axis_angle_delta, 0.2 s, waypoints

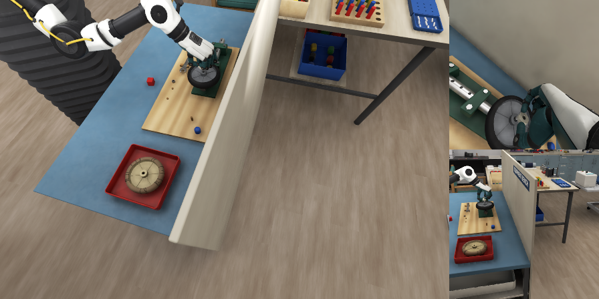R 562 -453 124, 0 0 -100, 88 -47 0, 14, tips 16 19 107, 21 52 108, 6 44 64, -10 42 57, -22 42 52. Base. Camera 465 -1047 647, 12 44 -89, 96 -29 -2

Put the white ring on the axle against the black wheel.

position: 0.4 0.3 -0.2; rotation: -0.70 -0.69 0.16 0.1; gripper: 0.0; thumb: 0.0 0.3 -0.1; index: 0.0 -0.7 -0.5; middle: 0.0 0.0 0.0; ring: 0.0 0.0 0.0; little: 0.1 -0.1 0.1
base: 0.0 0.0 0.0
